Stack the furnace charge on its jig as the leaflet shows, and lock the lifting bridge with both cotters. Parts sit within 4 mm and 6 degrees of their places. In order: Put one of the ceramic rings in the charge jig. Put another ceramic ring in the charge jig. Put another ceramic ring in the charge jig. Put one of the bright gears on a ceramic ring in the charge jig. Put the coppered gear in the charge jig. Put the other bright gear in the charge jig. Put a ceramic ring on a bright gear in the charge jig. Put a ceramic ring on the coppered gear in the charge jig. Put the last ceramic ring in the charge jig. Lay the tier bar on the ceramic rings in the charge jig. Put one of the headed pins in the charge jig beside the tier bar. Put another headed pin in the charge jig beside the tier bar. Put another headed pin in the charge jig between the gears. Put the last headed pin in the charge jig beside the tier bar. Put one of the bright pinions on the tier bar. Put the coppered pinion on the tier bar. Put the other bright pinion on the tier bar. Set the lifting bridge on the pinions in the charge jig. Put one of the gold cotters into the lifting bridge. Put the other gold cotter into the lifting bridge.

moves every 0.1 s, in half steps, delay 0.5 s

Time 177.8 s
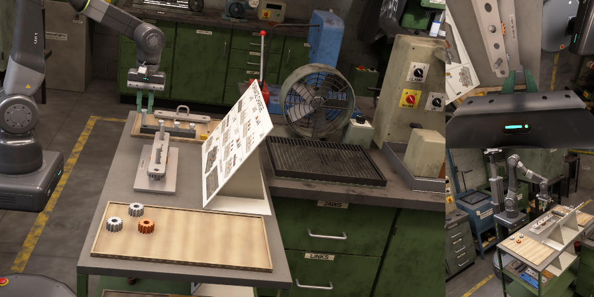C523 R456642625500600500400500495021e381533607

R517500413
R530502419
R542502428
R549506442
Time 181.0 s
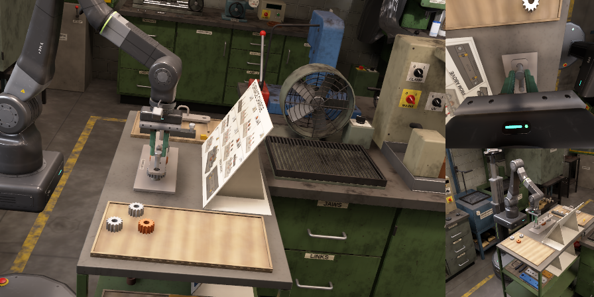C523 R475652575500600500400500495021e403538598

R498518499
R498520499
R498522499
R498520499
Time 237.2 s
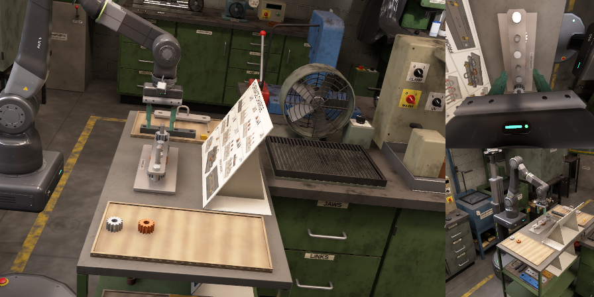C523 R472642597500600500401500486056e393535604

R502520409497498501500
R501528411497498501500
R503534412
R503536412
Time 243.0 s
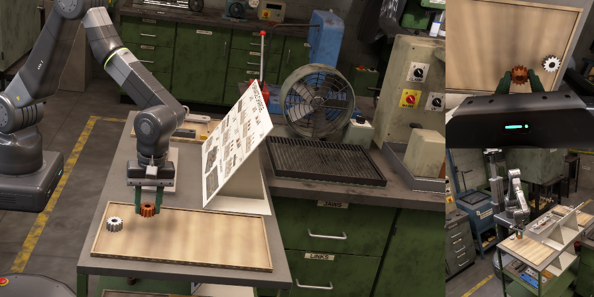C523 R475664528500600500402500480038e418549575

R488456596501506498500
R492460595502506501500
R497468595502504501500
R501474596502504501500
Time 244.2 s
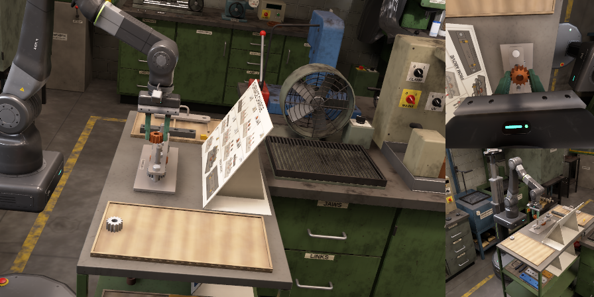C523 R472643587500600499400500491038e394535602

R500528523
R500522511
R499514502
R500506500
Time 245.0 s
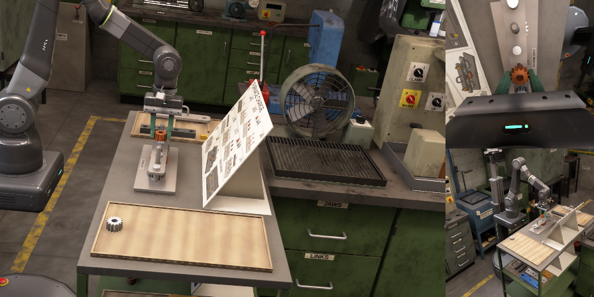C523 R473653608500600500400500495038e399537608

R498500499
R499500497
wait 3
R498500499
R496502499
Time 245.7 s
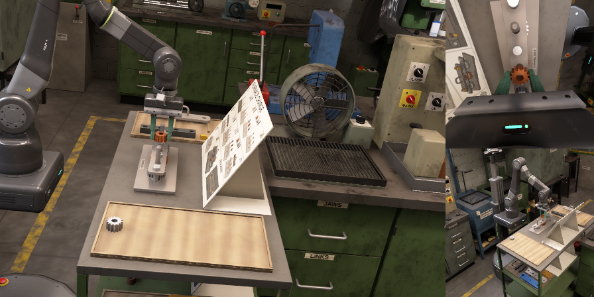C523 R473653607500600500400500495038e400537608

R496504499
R498506499
R501510498
R501512498
R499512497
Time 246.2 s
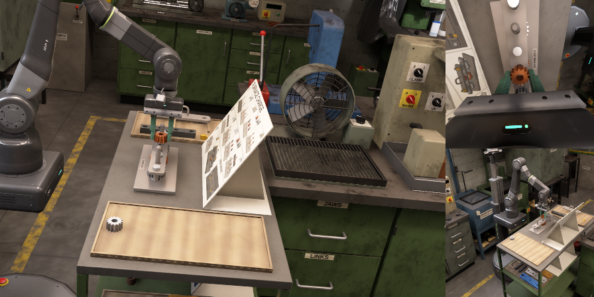C523 R473654607500600500400500495038e400537608

R499512497
R499514497
R499516497
R500516496
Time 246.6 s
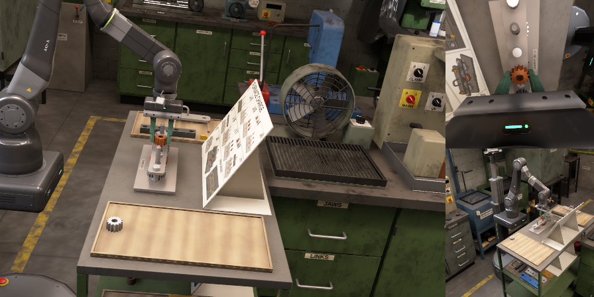C523 R473656607500600500400500495038e402538608

R498512495
R497508497
R499506497
hold
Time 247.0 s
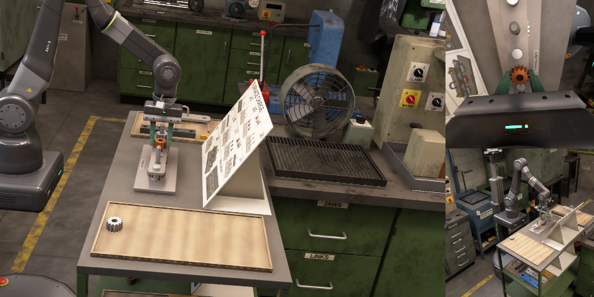C523 R473659607500600500400500495038e404539609

hold
hold
R500504496499502497518
hold
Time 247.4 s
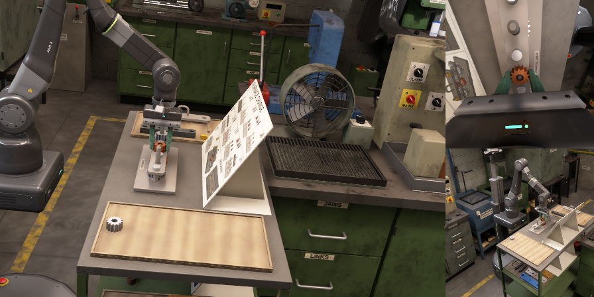C523 R473661607500600500400500495038e405539609

R500504496500500500500
hold
hold
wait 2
R498494499
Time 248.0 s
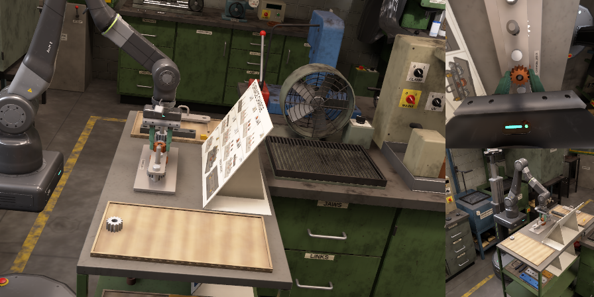C523 R473661607500600500400500495039e405539609

R498486499
R496476500
R496466500
R497458497
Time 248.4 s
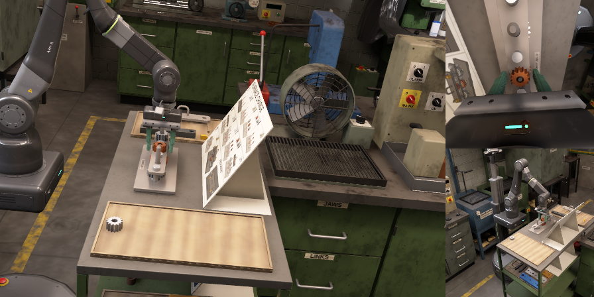C523 R473662606500600500400500495056e406539609

R496452494
R495454492
R495460492
R495472492
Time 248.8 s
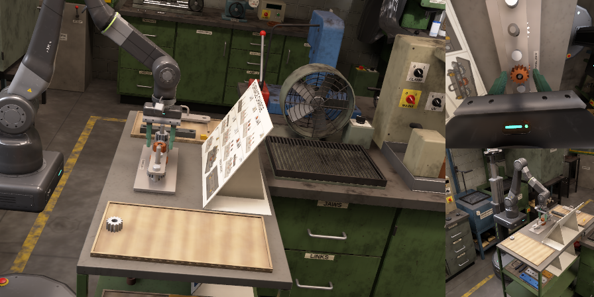C523 R472657606500600500400500495056e402538608

R495482492
R496490494
hold
hold
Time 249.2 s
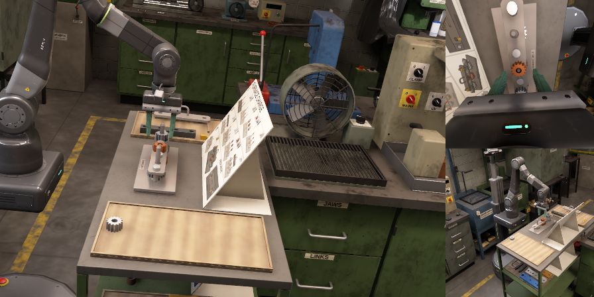C523 R472648605500600500400500495056e396536607

hold
R497498490500498500500
R498498478500496500500
R493496461500494500500
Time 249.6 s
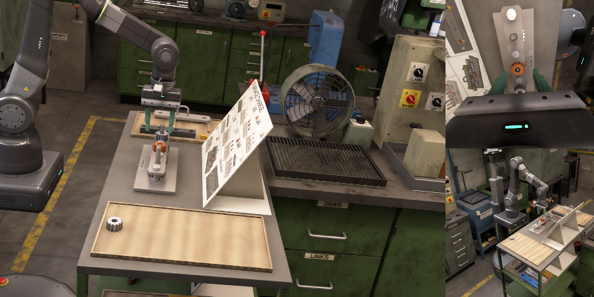C523 R471645604500600500400500495056e394535606

R488494446500492500500
R484492424500488500500
R483490408498486499500
R483494402498486499500
R483498402500486500500
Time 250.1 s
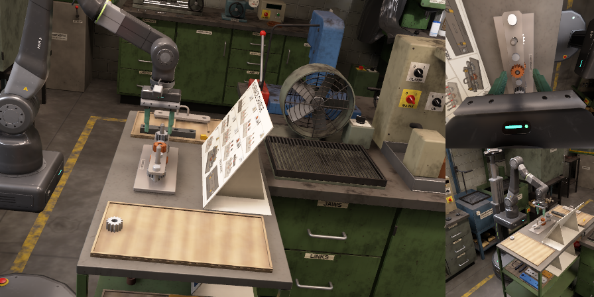C523 R471645599500600500400500492056e393535605

R482508404500490500500
R482516406498494499500
R481526408
R483532406497498501500
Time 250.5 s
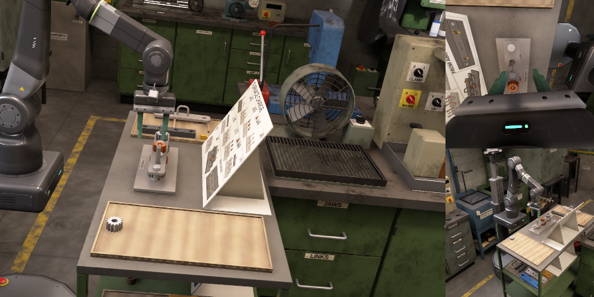C523 R467643580501600500402501483056e391535600

R482534404
R480534403
R482532404
R485532407
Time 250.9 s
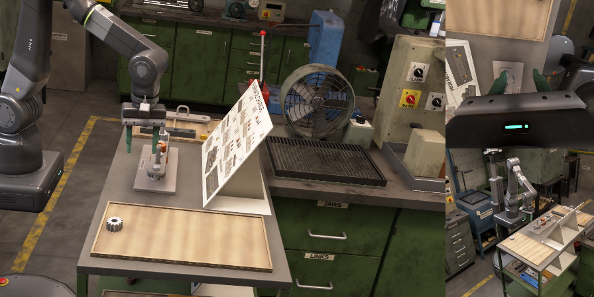C523 R463647560501600501403501477056e395536594

R486536416
R484536428
R486534446
R491532460
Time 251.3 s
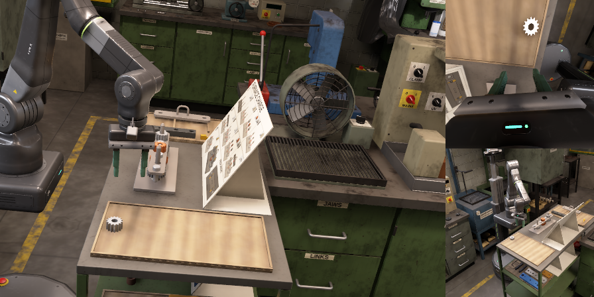C523 R459654538500600500403500477056e402539584

R497528480
R500522494
R500516500
R499510502
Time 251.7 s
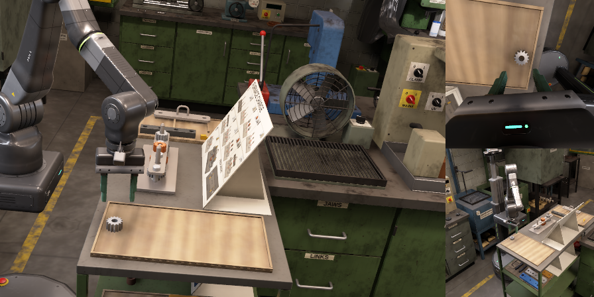C523 R456662522500600500403500477056e408544574

R499504502
hold
hold
hold
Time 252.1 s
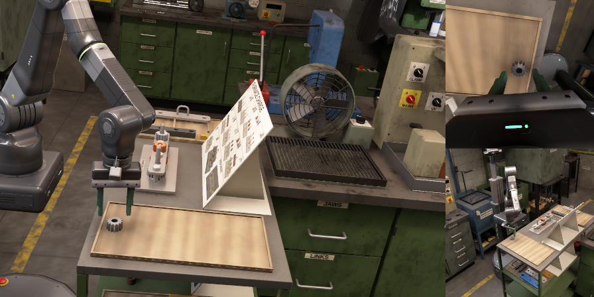C523 R456668519500600500403500477056e411546571

hold
R499498504
hold
R499498504
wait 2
R499502504
R499508504
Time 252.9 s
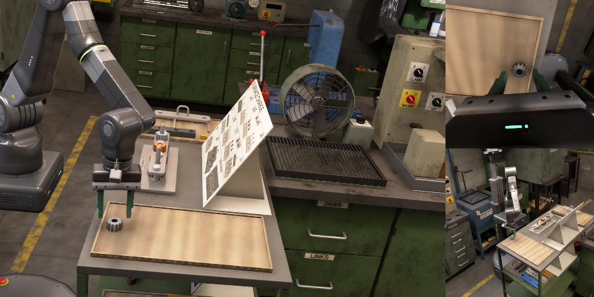C523 R457668519500600500403500477056e412546570

R499516504
R499520504
R499520504
R499516504
R499510504
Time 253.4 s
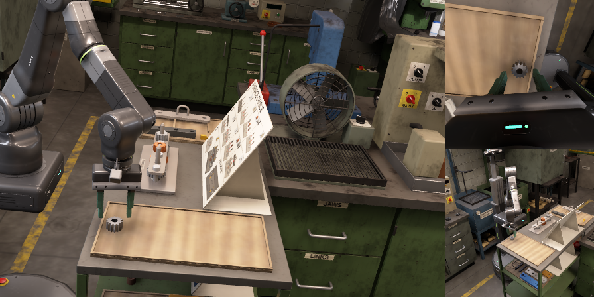C523 R457669519500600500403500477056e412547570

R499506502
hold
R497500501
R497500503500500500473
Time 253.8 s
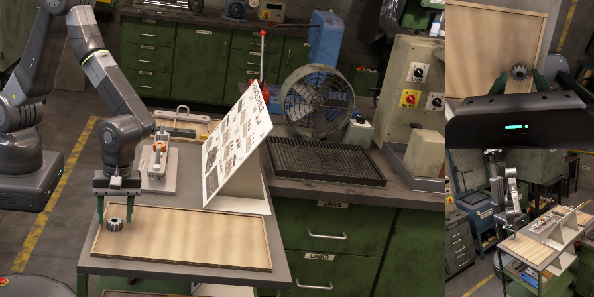C523 R457674520500600500403500477056e414548569

hold
R499498502
hold
hold
hold
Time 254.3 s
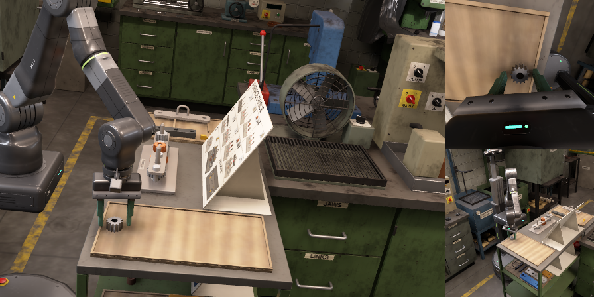C523 R457675520500600500403500477056e415549569

hold
hold
R499494502
R497488503
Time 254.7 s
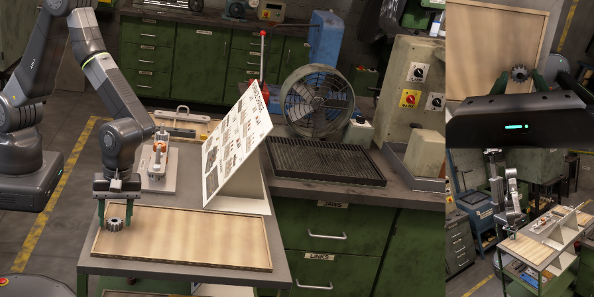C523 R457675520500600500403500477038e415549568

R497478503
R499468504
R500458511
R502452522500502500500
R506450534500504500500
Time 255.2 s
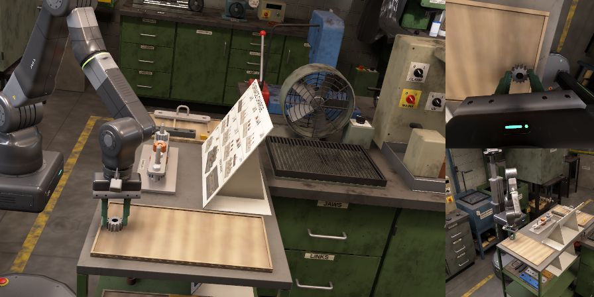C523 R457674520500600500403500477038e414548569

R512450547500504500500
R516454561500504500500
R515456574500506500500
R517456581501506498500
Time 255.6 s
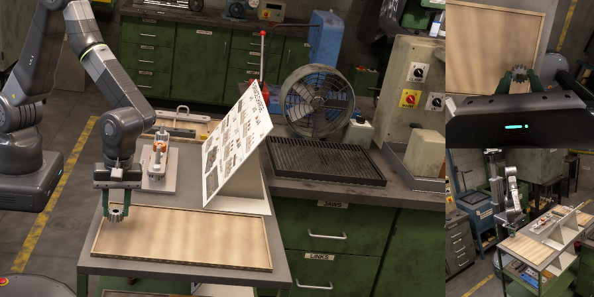C523 R457666522500600500403500477038e410545573

R519456582501506498500
R521460580502508501500
R521466580502508501500
R521470582500506500500
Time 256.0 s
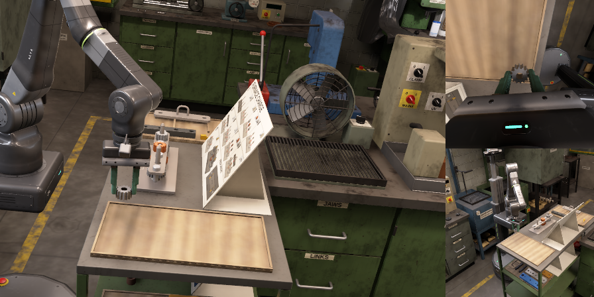C523 R460656535500600499402500481038e404540582

R519470586500506500500
R519474586503506499500
R520478584503506499500
R519482582500506500500
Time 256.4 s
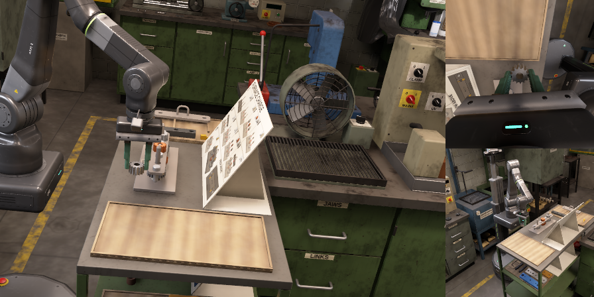C523 R465647552500600500401500487038e399537591

R516486576500506500500
R514496561
R511504545503502499500
R505510525
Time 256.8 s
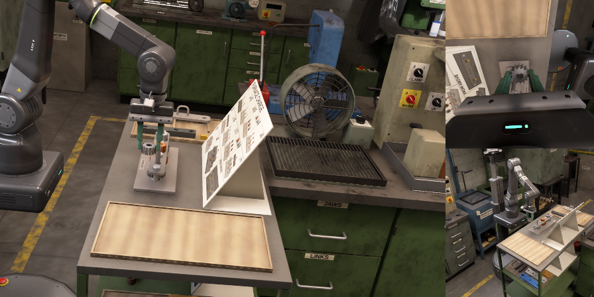C523 R470642571500600500400500491038e395536597

R502512511500502500500
R500510506
R499506504
hold
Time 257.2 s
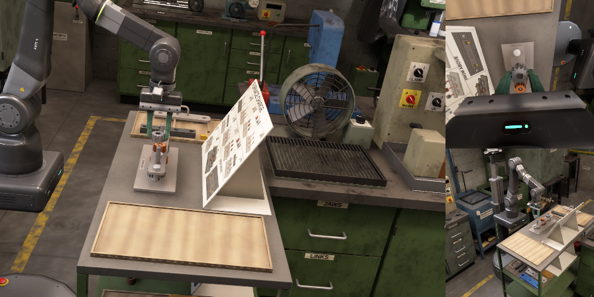C523 R473641585500600500400500494038e395536601

hold
hold
hold
hold
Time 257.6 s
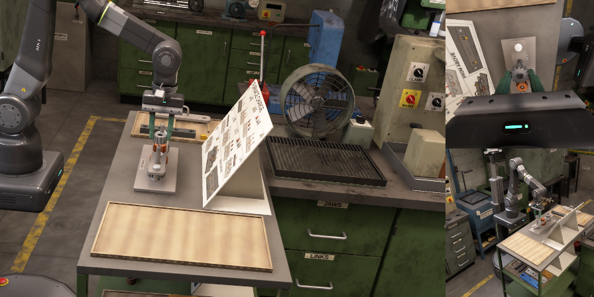C523 R474644587500600500400500495038e397536602

R499500497
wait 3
R498500499
R498502499
R498506499
